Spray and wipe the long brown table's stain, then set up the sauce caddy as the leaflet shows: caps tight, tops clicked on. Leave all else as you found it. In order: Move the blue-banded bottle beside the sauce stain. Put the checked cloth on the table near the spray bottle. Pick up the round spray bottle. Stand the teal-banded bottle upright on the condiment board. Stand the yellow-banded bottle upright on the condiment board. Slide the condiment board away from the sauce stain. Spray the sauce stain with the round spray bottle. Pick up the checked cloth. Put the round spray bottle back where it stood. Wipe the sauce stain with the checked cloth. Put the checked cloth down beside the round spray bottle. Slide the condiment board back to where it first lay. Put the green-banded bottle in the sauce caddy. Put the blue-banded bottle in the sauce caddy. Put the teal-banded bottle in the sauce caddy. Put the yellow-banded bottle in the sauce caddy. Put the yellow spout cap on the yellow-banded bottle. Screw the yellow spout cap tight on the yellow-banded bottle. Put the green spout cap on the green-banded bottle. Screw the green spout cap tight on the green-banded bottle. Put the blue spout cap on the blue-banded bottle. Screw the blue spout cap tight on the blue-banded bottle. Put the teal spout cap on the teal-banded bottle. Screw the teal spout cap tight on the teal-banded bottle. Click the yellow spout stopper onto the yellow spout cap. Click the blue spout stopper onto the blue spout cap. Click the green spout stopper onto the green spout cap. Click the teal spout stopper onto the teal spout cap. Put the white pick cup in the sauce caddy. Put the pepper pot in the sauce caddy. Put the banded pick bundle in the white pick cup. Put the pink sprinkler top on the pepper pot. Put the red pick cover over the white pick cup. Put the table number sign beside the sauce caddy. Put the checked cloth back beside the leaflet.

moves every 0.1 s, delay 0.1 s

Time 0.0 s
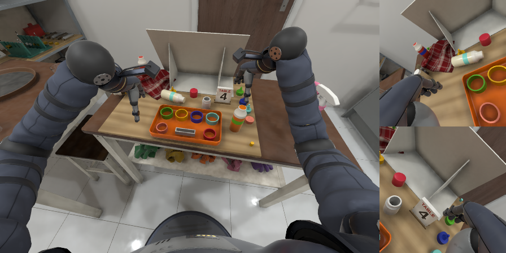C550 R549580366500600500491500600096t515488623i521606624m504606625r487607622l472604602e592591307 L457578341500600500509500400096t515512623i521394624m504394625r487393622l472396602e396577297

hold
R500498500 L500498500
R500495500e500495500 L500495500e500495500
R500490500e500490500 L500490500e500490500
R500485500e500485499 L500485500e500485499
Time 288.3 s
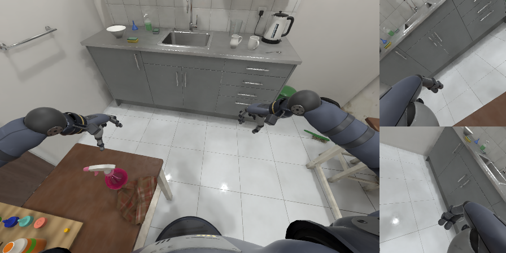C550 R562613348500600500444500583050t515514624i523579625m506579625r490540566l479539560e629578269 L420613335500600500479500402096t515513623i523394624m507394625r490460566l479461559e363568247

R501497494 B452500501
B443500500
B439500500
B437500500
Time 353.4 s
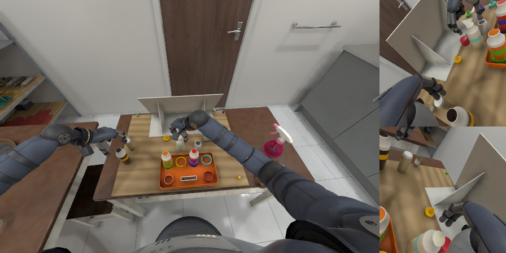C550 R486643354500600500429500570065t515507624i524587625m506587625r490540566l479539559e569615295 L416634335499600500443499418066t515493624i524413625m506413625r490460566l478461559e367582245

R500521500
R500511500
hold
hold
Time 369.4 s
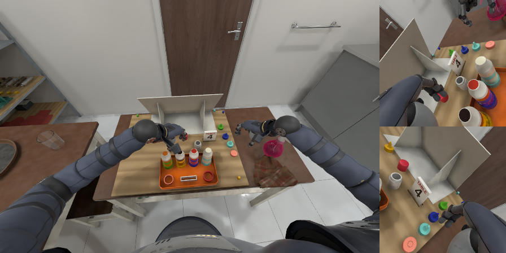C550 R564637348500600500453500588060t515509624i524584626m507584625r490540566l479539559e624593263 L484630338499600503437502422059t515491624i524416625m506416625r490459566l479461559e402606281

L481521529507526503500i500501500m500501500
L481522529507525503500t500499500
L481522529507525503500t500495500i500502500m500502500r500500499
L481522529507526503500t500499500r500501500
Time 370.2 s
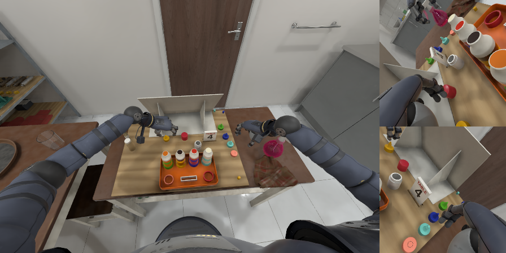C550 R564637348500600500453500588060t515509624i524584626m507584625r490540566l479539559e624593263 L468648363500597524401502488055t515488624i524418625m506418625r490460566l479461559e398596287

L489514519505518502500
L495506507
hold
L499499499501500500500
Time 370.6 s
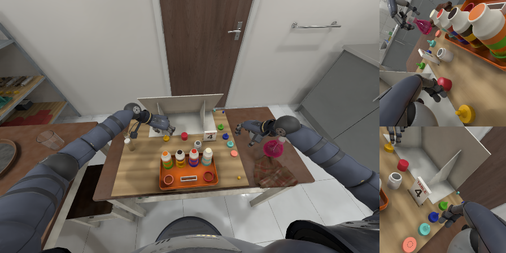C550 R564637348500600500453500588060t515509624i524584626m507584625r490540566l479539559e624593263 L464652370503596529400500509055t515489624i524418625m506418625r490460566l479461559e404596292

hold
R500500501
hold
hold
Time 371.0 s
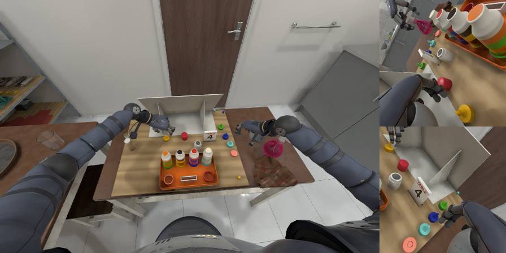C550 R564637348500600500453500588060t515509624i524584626m507584625r490540566l479539559e624593263 L464652370503595530400500509055t515488624i524418625m506418625r490460566l479461559e404596292

L501510501
L501520502
L501524501
L500523501
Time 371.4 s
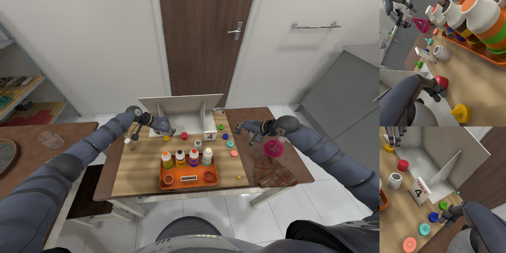C550 R564637348500600500453500588060t515509624i524584626m507584625r490540566l479539559e624593263 L464658371503595530400500509055t515488624i524418625m506418625r490460566l479461559e406598292

L500523500
L500520500
L500513499
hold
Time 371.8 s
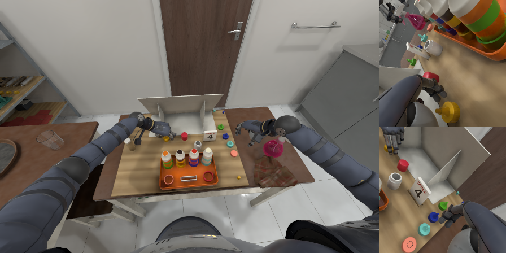C550 R564637348500600500453500588060t515509624i524584626m507584625r490540566l479539559e624593263 L464667371503596529400500509055t515488624i524418625m506418625r490460566l479461559e411601292

hold
Lt500496500i500504500m500504500
Lt500495500i500505500m500505500
Lt500495500i500505500m500505500
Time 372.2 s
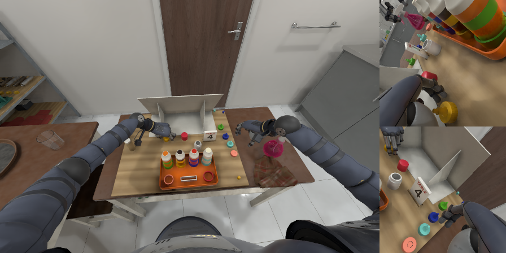C550 R564637348500600500453500588060t515509624i524584626m507584625r490540566l479539559e624593263 L464667371503595530400500509051t515487624i524420625m506420625r490460566l479461559e411601292

Lt500496500i500505500m500505500
Lt500496500i500505500m500505500
Lt500496500i500505500m500505500
Lt500496500i500505500m500505500
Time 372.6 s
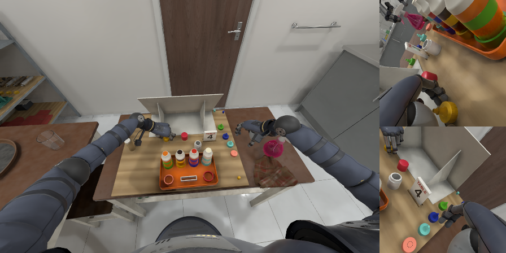C550 R564637348500600500453500588060t515509624i524584626m507584625r490540566l479539559e624593263 L464667371503595530400500509040t515481624i524427625m506427625r490460566l479461559e411601292

Lt500496500i500505500m500505500
Lt500496500i500505500m500505500
Lt500496500i500503500m500505500
Lt500501500i499500500m500505500
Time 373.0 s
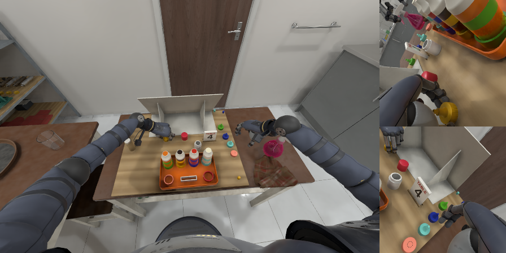C550 R564637348500600500453500588060t515509624i524584626m507584625r490540566l479539559e624593263 L464667371503595530400500509031t515478625i524431626m506432625r490460566l479461559e411601292

L500500500t500494499i499503499m500502499
Lt501485497i499507498m500504498r500499498l500500498
Lt501479495i499510498m500507497r500500497l501500497
Lm500508497r500500497
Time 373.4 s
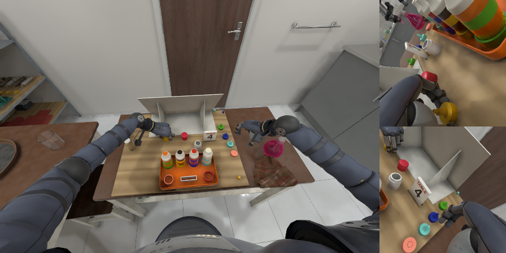C550 R564637348500600500453500588060t515509624i524584626m507584625r490540566l479539559e624593263 L464667371503595530400500509029t515477624i524432625m506433625r490460565l479461558e411601292

Lt502481495i499511497m500509496r500500497l501499497
Lt502485496i499510497m500508497r500500497
L501497499r500500497l500500498
L503483496500497500500i498509498m500507498r500500497l500500498e487493499
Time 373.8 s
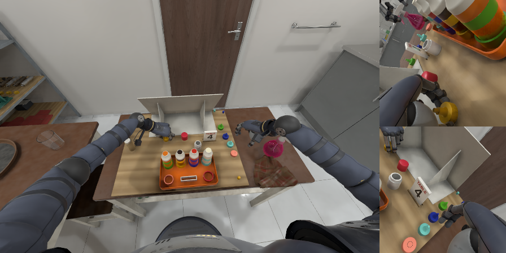C550 R564637348500600500453500588060t515509624i524584626m507584625r490540566l479539559e624593263 L464667371503595530400500509028t515477624i524433625m506434625r490460561l479460555e411601292

L505469491500493501500l500500498
L511464482500486501500m500506498r500499497l500499498
L517467472500480500500
L521469467499476500500t502482496i499510497m500508497l500499499
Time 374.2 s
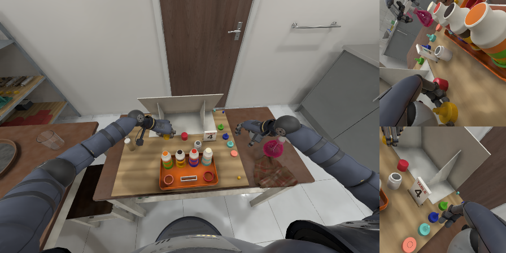C550 R564637348500600500453500588060t515509624i524584626m507584625r490540566l479539559e624593263 L468655365497595530400499494028t515476624i524433626m506434625r490460558l479460552e403598289

L523470465499475499500t503480495i499511497m500509497r499499499l500499499
L524470466500475499500t503478494i498512496m500510496
L523470467500474500500i498512497r500499499e506514492
L523469467500474500500r500498499e516517497
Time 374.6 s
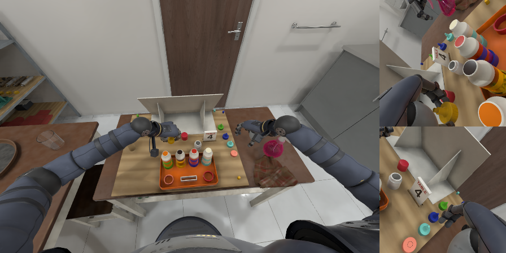C550 R564637348500600500453500588060t515509624i524584626m507584625r490540566l479539559e624593263 L477642350488595527409500459028t515476624i524433625m506434625r490459557l478459551e396598283

L522470467500474500500
L521472468500474500500
L520479470500476500500
L514498479499484501500
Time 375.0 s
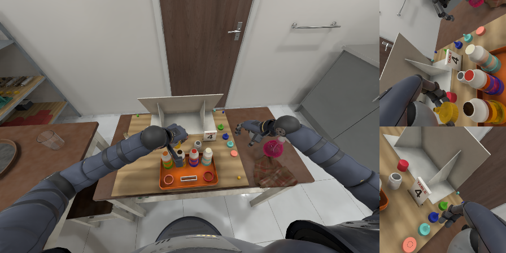C550 R564637348500600500453500588060t515509624i524584626m507584625r490540566l479539559e624593263 L486630336479596521430501428028t515476624i524433626m506434625r490457556l478458551e404606283

L507516489499492501500
L502516496
Lt502484497i499509498m500506498
hold
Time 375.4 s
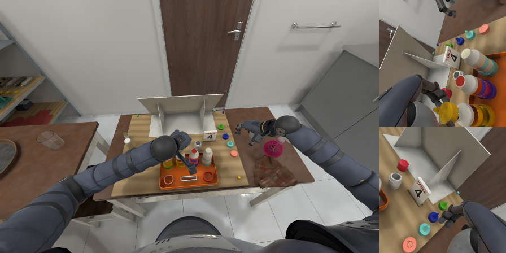C550 R564637348500600500453500588060t515509624i524584626m507584625r490540566l479539559e624593263 L488633332477596518439500421028t515476624i524433626m506434625r490457556l478458551e411611282

hold
Li498509497
L499501501500500497500
L497503501501500495500
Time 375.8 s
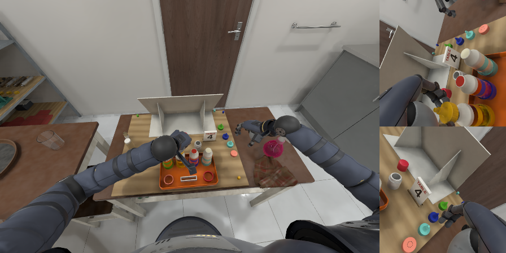C550 R564637348500600500453500588060t515509624i524584626m507584625r490540566l479539559e624593263 L489633332477596518438500421028t515477625i524433626m506434625r490457556l478458551e411611282

L497505500501500496500
L499505500
L500506500
L500506500
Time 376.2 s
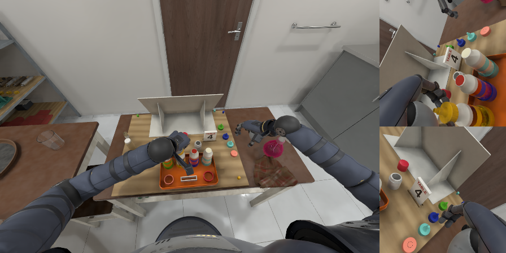C550 R564637348500600500453500588060t515509624i524584626m507584625r490540566l479539559e624593263 L488635332482596519439504421028t515477625i524433625m506434625r490457556l478458551e409611279

L500506500
L499505500
L499504499
hold
